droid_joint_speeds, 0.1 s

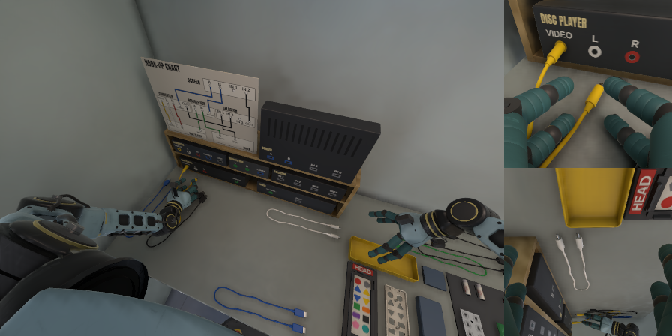R joints 63 46 -85 73 107 -62 -169, 515 -193 922, -4 50 -87, -100 -8 0, 112, tips 19 -66 131, 19 66 131, -19 66 131, -19 -66 131. L joints 12 60 -69 75 -62 -49 -120, 470 493 830, 89 32 -31, 34 -94 0, 23, tips 19 20 131, 19 -20 131, -19 -20 131, -19 22 131. Torso joints 823. Base. Head 26 49. Camera 124 35 1520, 59 29 -75, 43 -90 0

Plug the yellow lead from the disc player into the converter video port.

[0.00, 0.00, 0.00, 0.00, 0.00, 0.00, 0.00, 0.00, 0.000, 0.000, 0.000, 0.000, 0.000, 0.000, 0.000, 0.000, 0.000, 0.000, 0.000, 0.000, 0.00, 0.01, 0.01, 0.03, 0.03, 0.00, -0.03, 0.78, 0.000, 0.000, 0.000, 0.000, 0.000, 0.000, 0.000, 0.000, 0.000, 0.000, -0.025, 0.007, 0.000, 0.000, 0.000, 0.00, 0.00, 0.00]
